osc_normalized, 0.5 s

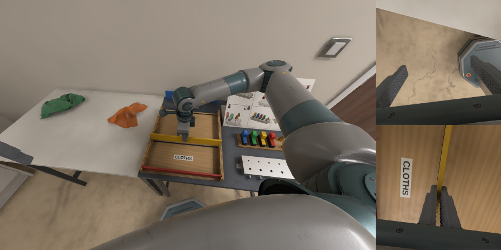R 461 -100 63, 0 0 -100, 92 -38 0, 7. L 396 467 263, 0 0 -100, 0 -100 0, 128. Base. Head -16 52. Camera 127 -19 618, 59 -17 -79, -27 -96 0

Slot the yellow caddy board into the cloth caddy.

[0.001, 0.006, -0.073, 0.000, 0.000, 0.000, 1.00, 0.000, 0.000, 0.000, 0.000, 0.000, 0.000, -1.00, 0.000, 0.000, 0.000, 0.000, 0.000]
